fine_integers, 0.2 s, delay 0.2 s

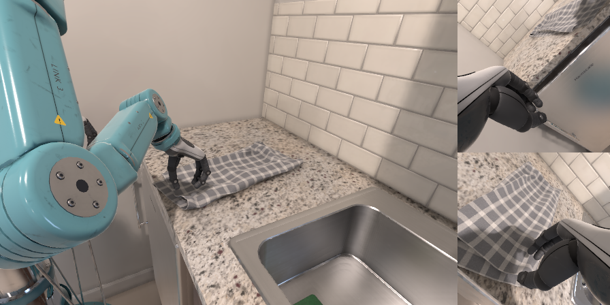R 223 -376 968, -7 7 -100, 74 -66 -9, 34, tips 15 22 125, 21 71 125, 4 72 126. L 308 31 956, 12 -13 -98, -66 73 -18, 10, tips 15 -34 124, 21 -59 125, 4 -60 125. Camera -243 -619 1324, 85 25 -46, 30 -95 5
22288,-37591,96757,-27863,-12487,545,3410,1512,2231,12452,2094,7129,12523,420,7153,12554,30759,3133,95558,-11010,28642,-2560,985,1513,-3438,12419,2078,-5892,12536,423,-5954,12490

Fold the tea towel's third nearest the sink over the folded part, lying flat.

26248,-33561,99909,-27403,-12041,874,3413,1508,2184,12457,2098,7134,12521,433,7212,12532,30799,3115,95559,-11011,28648,-2559,994,1519,-3448,12419,2104,-5867,12525,425,-5972,12498
